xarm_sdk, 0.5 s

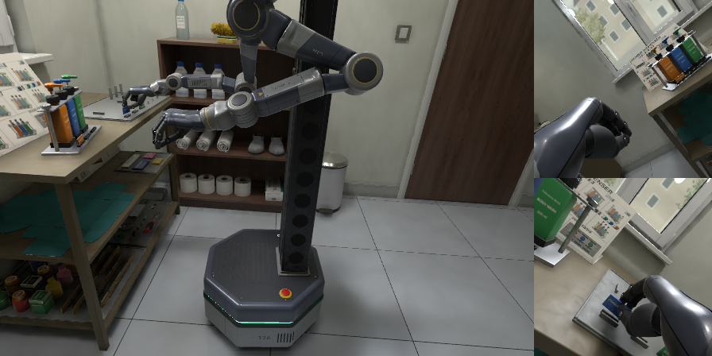R 603 -337 800, 48 -2 -88, 87 -4 48, 0, tips 19 58 117, 22 71 127, 4 68 126, -10 38 59, -22 37 54. L 307 270 881, 58 -2 -82, -82 2 -58, 0, tips 14 -48 123, 21 -55 125, 4 -51 125, -13 -51 122, -28 -53 109. Base. Camera 74 1094 1199, -5 -89 -45, -100 3 5
right.set_servo_cartesian([602.6, -337.4, 800.0, 151.1, -0.1, 87.2])
right.set_gripper_position(0)
right.move_thumb(19.1, 57.6, 116.6)
right.move_index(21.6, 71.3, 126.7)
right.move_middle(3.9, 68.1, 126.0)
right.move_ring(-9.9, 37.7, 59.2)
right.move_little(-21.6, 37.3, 54.5)
left.set_servo_cartesian([306.5, 270.1, 880.9, -144.9, -0.1, -91.5])
left.set_gripper_position(0)
left.move_thumb(14.2, -48.2, 122.6)
left.move_index(21.1, -55.2, 125.5)
left.move_middle(4.0, -50.7, 125.4)
left.move_ring(-12.7, -51.1, 121.7)
left.move_little(-27.6, -52.9, 109.5)
base.move(0.0, 0.0, 0.0)

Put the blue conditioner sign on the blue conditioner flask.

right.set_servo_cartesian([612.7, -244.4, 831.1, 151.8, 2.7, 92.8])
right.move_thumb(18.1, 57.6, 116.7)
right.move_index(21.6, 69.0, 126.4)
right.move_middle(4.0, 66.1, 125.3)
right.move_ring(-10.1, 37.9, 59.1)
right.move_little(-20.8, 37.4, 54.9)
left.set_servo_cartesian([306.4, 270.4, 880.9, -144.8, -0.1, -91.5])
left.set_gripper_position(1)
left.move_thumb(16.3, -54.4, 120.4)
left.move_index(20.3, -47.4, 122.7)
left.move_middle(3.7, -48.3, 124.4)
left.move_ring(-12.6, -51.2, 121.7)
left.move_little(-27.6, -53.0, 109.5)
base.move(0.2, -0.1, 0.0)
